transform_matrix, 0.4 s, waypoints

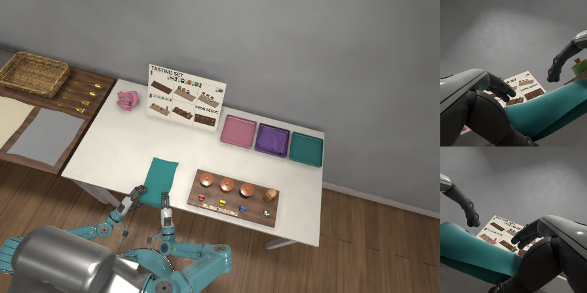R 441 -65 811, 74 47 -48, 54 0 84, 79, tips 15 1 125, 21 94 126, 4 95 125. L 439 37 812, 74 -47 -48, -54 0 -84, 83, tips 15 2 125, 21 -95 126, 4 -96 125. Base. Camera 186 -311 2051, 46 4 -89, 26 -96 10
right matrix: -0.392 0.543 0.743 0.441 0.884 -0.002 0.468 -0.065 0.256 0.840 -0.479 0.811; gripper: 0.079; thumb: 0.015 0.001 0.125; index: 0.021 0.094 0.126; middle: 0.004 0.095 0.125
left matrix: -0.397 -0.543 0.740 0.439 -0.882 0.003 -0.472 0.037 0.254 -0.840 -0.480 0.812; gripper: 0.083; thumb: 0.015 0.002 0.125; index: 0.021 -0.095 0.126; middle: 0.004 -0.096 0.125
base: 0.000 0.000 0.000

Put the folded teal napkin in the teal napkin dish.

right matrix: -0.382 0.576 0.723 0.428 0.885 0.001 0.466 -0.067 0.268 0.818 -0.509 0.822; gripper: 0.068; thumb: 0.015 0.007 0.125; index: 0.021 0.088 0.125; middle: 0.004 0.087 0.125
left matrix: -0.387 -0.575 0.721 0.423 -0.881 0.000 -0.474 0.036 0.273 -0.818 -0.507 0.822; gripper: 0.066; thumb: 0.015 -0.008 0.125; index: 0.021 -0.088 0.126; middle: 0.004 -0.086 0.125
